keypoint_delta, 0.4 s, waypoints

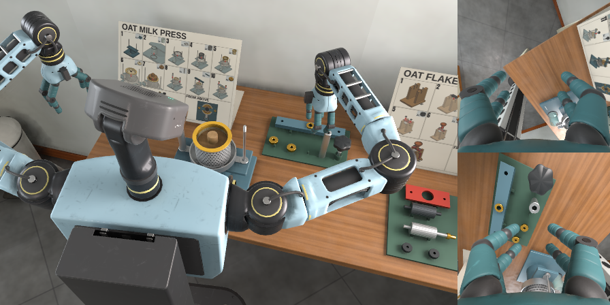R 242 906 789, -1 100 0, 11 0 -99, 42, tips 19 -29 131, 19 29 131, -19 28 131, -19 -29 131. L -455 813 814, 0 100 0, 71 0 70, 84, tips 18 50 131, 19 -50 131, -19 -50 131, -19 50 131. Base. Camera 1083, -1 80 60, 100 2 0

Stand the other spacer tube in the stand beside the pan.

R522510499501499505503499496t500500500i500500500m500500500r500500500 L500500500496500497503500503t500500500i500500501m500500500r500500500 B500500500
